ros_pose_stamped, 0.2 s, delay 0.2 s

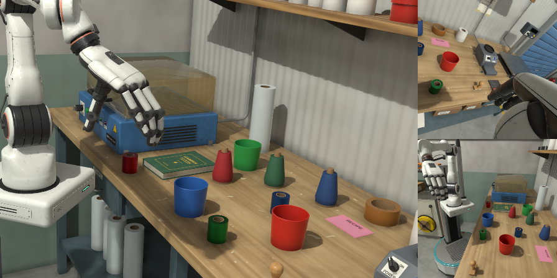R 436 -213 332, 0 0 -100, 100 0 0, 136, tips 21 -15 175, 30 148 177, 6 149 178, -18 150 173, -40 147 146. Camera 899 -1310 715, -22 92 -31, 96 26 8
pose: {position: {x: 0.4362, y: -0.2134, z: 0.3321}, orientation: {x: 0.707, y: 0.707, z: 0.000, w: 0.000}}
gripper: {position: 0.1363}
thumb: {thumb_x: 0.0212, thumb_y: -0.0154, thumb_z: 0.1753}
index: {index_x: 0.0299, index_y: 0.1484, index_z: 0.1770}
middle: {middle_x: 0.0056, middle_y: 0.1491, middle_z: 0.1780}
ring: {ring_x: -0.0178, ring_y: 0.1497, ring_z: 0.1727}
little: {little_x: -0.0399, little_y: 0.1470, little_z: 0.1459}

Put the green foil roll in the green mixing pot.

gripper: {position: 0.1174}
index: {index_x: 0.0237, index_y: 0.1485, index_z: 0.1770}
middle: {middle_x: 0.0066, middle_y: 0.0858, middle_z: 0.1569}
ring: {ring_x: -0.0168, ring_y: 0.0907, ring_z: 0.1637}
little: {little_x: -0.0379, little_y: 0.1160, little_z: 0.1549}
